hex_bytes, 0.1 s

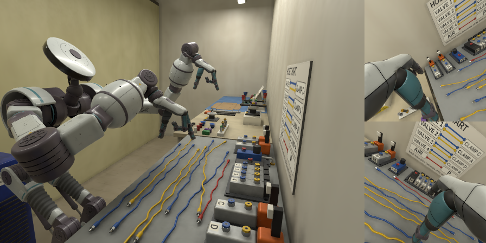R -17 263 900, 8 100 -1, 95 -7 -29, 83, tips 21 -14 152, 22 125 154, 8 54 93. L 148 97 1370, 0 100 0, -95 0 32, 83, tips 21 14 152, 22 -125 154, 8 -54 93. Base. Camera 433, 0 22 98, 100 -1 0

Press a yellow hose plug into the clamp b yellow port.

7FB7EB7FE81880581B4C88008008008008008008008008008008008008008008004C9800800800800800800800800800800800800
